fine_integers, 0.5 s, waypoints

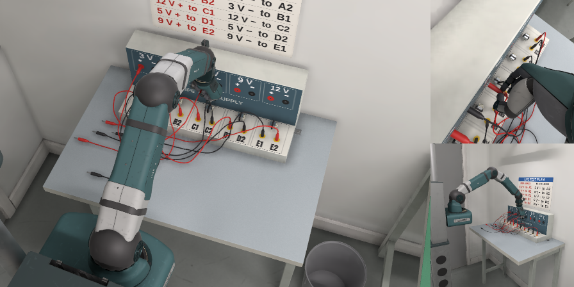R 702 65 145, 17 61 -78, 5 -79 -61, 0, tips 18 35 106, 18 57 108, 7 43 74. Base. Camera -316 -374 1517, 52 20 -83, 36 -93 0
70221,6486,14489,-24735,120,-2344,13,1760,3464,10644,1848,5672,10789,661,4283,7381,0,0,0

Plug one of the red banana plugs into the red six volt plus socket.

70604,6494,14563,-24728,120,-2326,0,1952,4628,9903,2183,4357,9978,658,4300,7126,1,0,0
